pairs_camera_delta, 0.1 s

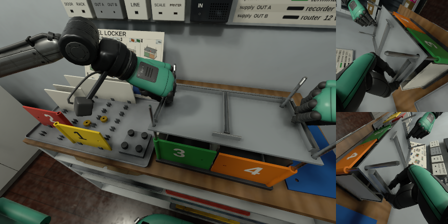R 310 18 322, 15 23 96, -97 -17 19, 1, tips 17 34 124, 18 56 126, 6 45 63, -10 43 56, -22 42 51. L -11 -37 388, 15 23 96, -97 -17 19, 1, tips 17 -34 124, 18 -56 126, 6 -45 63, -10 -43 56, -22 -42 51. Base. Head 15 40. Camera 478, -4 -67 -74

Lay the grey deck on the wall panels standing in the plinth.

R: position x=+1 y=+19 z=+20 rotation rx=+0.1 ry=+0.1 rz=+0.0 grip=-1 thumb thumb_x=+4 thumb_y=+22 thumb_z=-8 index index_x=+2 index_y=-22 index_z=-10 middle middle_x=+0 middle_y=+0 middle_z=+0 ring ring_x=+0 ring_y=+0 ring_z=+0 little little_x=+0 little_y=+0 little_z=+0 | L: position x=+0 y=+19 z=+20 rotation rx=+0.1 ry=+0.0 rz=+0.1 grip=-1 thumb thumb_x=+2 thumb_y=-22 thumb_z=-9 index index_x=+2 index_y=+24 index_z=-11 middle middle_x=+0 middle_y=+0 middle_z=+0 ring ring_x=+0 ring_y=+0 ring_z=+0 little little_x=+1 little_y=+1 little_z=+1 | base forward=+0 left=+0 turn_left=+0.0
